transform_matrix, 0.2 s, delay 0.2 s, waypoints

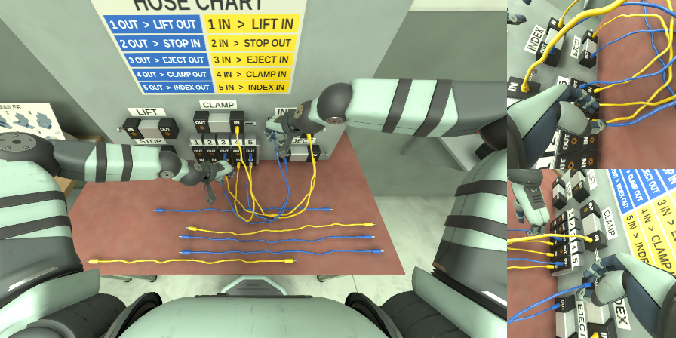R 550 -74 1121, 17 -11 -98, 75 65 6, 21, tips 13 23 105, 20 56 105, 5 56 105, -8 34 55. L 511 107 957, 20 10 -98, -67 74 -7, 21, tips 13 -23 105, 20 -56 105, 5 -56 105, -8 -34 56. Base. Head 0 54. Camera 140 -6 1545, 57 0 -82, 0 -100 0
right matrix: -0.634 0.754 0.173 0.550 0.749 0.654 -0.109 -0.074 -0.195 0.061 -0.979 1.121; gripper: 0.021; thumb: 0.013 0.023 0.105; index: 0.020 0.056 0.105; middle: 0.005 0.056 0.105; ring: -0.008 0.034 0.055
left matrix: -0.714 -0.671 0.200 0.511 -0.667 0.739 0.096 0.107 -0.212 -0.065 -0.975 0.957; gripper: 0.021; thumb: 0.013 -0.023 0.105; index: 0.020 -0.056 0.105; middle: 0.005 -0.056 0.105; ring: -0.008 -0.034 0.056
base: 0.000 0.000 0.000
head: 0.001 0.947

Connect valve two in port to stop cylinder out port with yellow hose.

right matrix: -0.634 0.752 0.180 0.538 0.746 0.656 -0.115 -0.066 -0.204 0.062 -0.977 1.128; gripper: 0.020; thumb: 0.013 0.023 0.103; ring: -0.008 0.034 0.056
left matrix: -0.712 -0.671 0.206 0.501 -0.669 0.738 0.091 0.115 -0.214 -0.073 -0.974 0.962; thumb: 0.013 -0.022 0.104; middle: 0.006 -0.056 0.105
base: -0.048 0.029 0.000
